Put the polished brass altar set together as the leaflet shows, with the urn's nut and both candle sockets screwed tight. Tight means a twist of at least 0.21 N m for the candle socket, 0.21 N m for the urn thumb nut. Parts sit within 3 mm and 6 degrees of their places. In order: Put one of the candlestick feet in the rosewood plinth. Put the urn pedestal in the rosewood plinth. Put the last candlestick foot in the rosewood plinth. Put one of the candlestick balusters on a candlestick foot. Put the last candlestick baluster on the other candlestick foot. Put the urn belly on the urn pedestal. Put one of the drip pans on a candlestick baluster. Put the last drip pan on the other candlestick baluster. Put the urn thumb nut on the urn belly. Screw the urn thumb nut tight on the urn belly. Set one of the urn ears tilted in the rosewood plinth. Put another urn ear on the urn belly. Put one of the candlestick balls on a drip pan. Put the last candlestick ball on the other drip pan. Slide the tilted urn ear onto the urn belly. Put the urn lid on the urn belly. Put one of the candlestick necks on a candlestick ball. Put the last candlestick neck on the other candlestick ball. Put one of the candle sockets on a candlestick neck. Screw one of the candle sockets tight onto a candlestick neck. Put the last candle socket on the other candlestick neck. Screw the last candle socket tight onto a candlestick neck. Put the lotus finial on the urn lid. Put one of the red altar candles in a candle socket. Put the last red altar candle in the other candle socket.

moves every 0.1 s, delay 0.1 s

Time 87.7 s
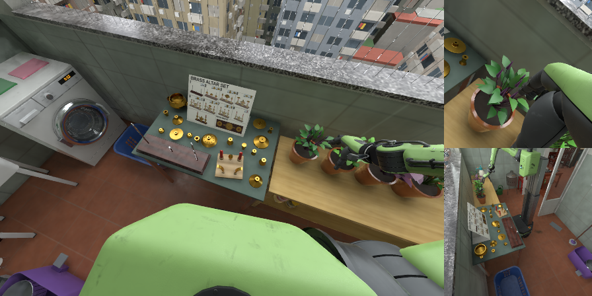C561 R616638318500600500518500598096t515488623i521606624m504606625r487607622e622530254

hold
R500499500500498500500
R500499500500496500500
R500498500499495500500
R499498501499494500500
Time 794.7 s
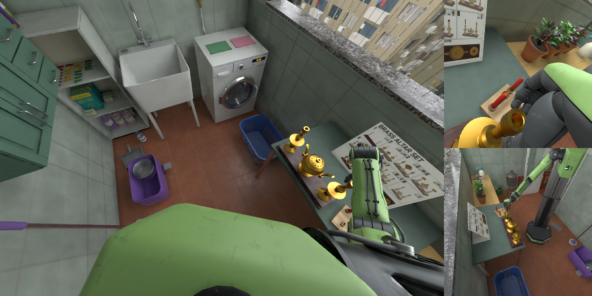C561 R651669295499600496586499449038t515520624i524574626m506573625r490540565e597612245

R498502505485449502500t500504500i500494500m500496500
R498501504487457500500t500503500i500494499m500496500
R498501503490468499500t500503500i500494499m500496500
Rt500503500i500499500m500501500
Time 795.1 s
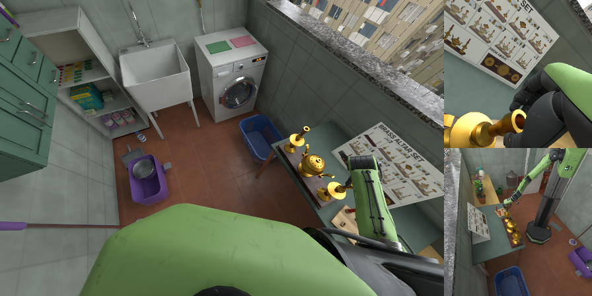C561 R651670295506597477599498515028t515525624i524568626m506569625r490540566e598612233

R498500501500499500500t500501500i499498500m500499500
R499500501504511501500t501518495i498490498m500491497r500500498
R500500500506520501500t503533487i497481494m500482493r500500497
R501500499509528501500t505540481i497477491m499478490
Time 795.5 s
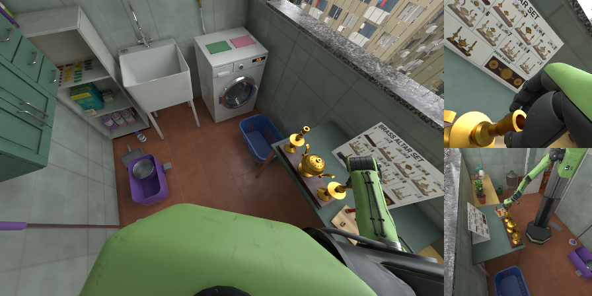C561 R651670295505597478599498514025t514527624i523566626m506568625r490540565e598613232

R500499497509531500500i497479492r500500497
R499499497508528499500t509540481i497479492m499477490r500500497
R499499497506522499500
R498499497504514499500r500501497
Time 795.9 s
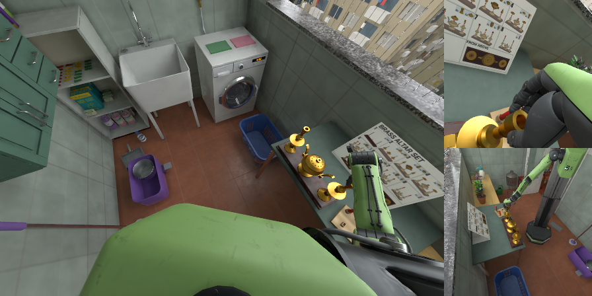C561 R651670295499599489597498474022t512529623i524565625m504568625r490540561e597613237

R498499498501507500500
R498500498500503500500
Rt511540480r500501498
hold
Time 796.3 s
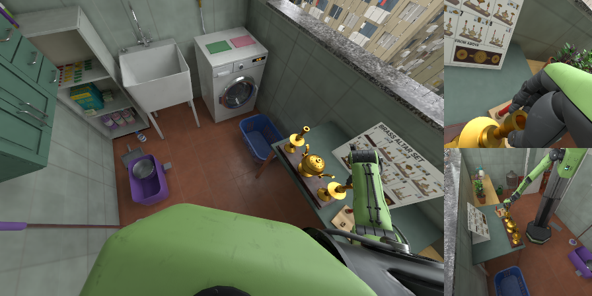C561 R651670295499600492594498465022t511529623i524564625m505568625r490541559e597613240

hold
R498499498502511500500t512540480i496479492r500501498
R499499499505521499500
R499499499505526498500
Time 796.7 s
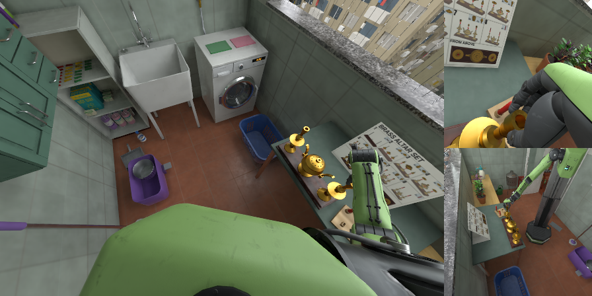C561 R651670295498600494590499457022t512529623i524565625m505568625r490543556e597613241

R498499499504526498500
R498499499503525499500
R497499499502522499500
R496499499501514500500t515540480
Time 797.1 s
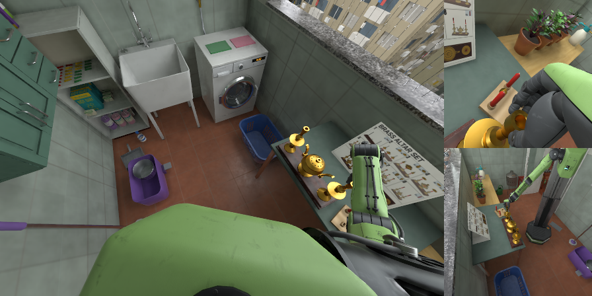C561 R651670295500600500570500429022t510529623i524564625m505568625r490543555e596612248

hold
hold
Rt514531488i496484494m500482493
Rt505511497i499494498m500493498
Rt500499500i500501500m500501500
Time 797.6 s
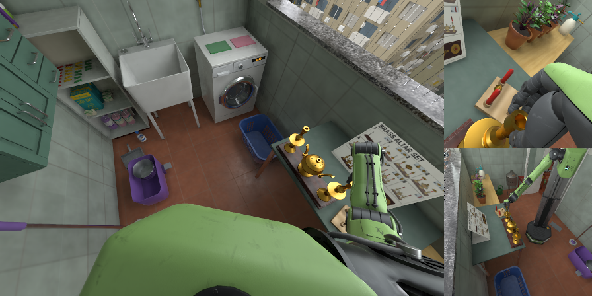C561 R651670295500600501565501424022t509529623i525564625m505568625r490543555e596611250

Rt500498500i500502500m500502500
Rt500497500i499503500m500503500
R498500500t500496500i499503500m500503500
Rt503492501i499506500m500507500r500498505
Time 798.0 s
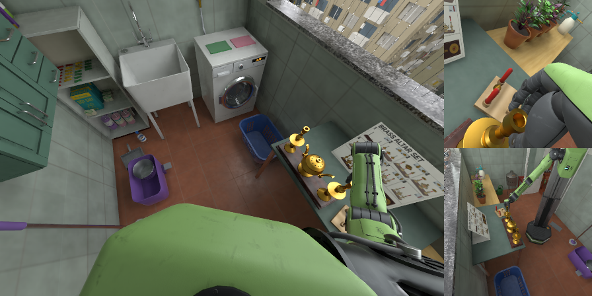C561 R651669295500600501564500423029t509526623i525569626m505572626r490543555e596611251

Rt504494501i498506500m501504500r500499505
Rt505496501m501500500r500500507
R500499500500500500500i499501499r500499506
Rt502500500i500499500
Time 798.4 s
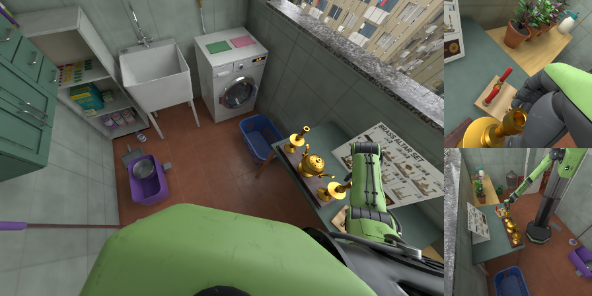C561 R651670295500600501564501423040t513520624i523575626m506575626r490542562e596611251

R501500500500495500500i500498500r500499503
R502500500499487501500
R502500500497474502500r500500501
R501500501495464502500
